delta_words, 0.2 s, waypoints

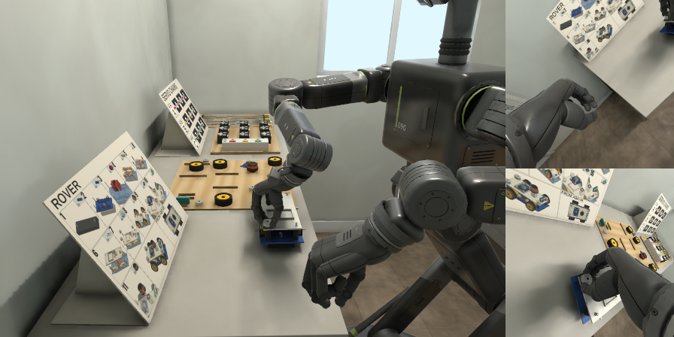R 36 467 813, 0 100 -1, -75 1 67, 16, tips 16 30 124, 24 61 125, 6 61 125, -10 43 56, -22 42 51. L 123 399 460, 0 100 0, 97 0 -23, 5, tips 15 -37 124, 24 -56 125, 6 -57 125, -10 -40 66, -22 -39 60. Base. Camera 551, 0 38 93, 100 0 0

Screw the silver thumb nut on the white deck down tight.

R right 1 away 1 tipaway 1 cw 29 close 15t503514496i499491497m500495498r500500500l501500501 L right 0 tipaway 0 open 1t500501500i500500500m500501500r500500500l500500500 B500500500
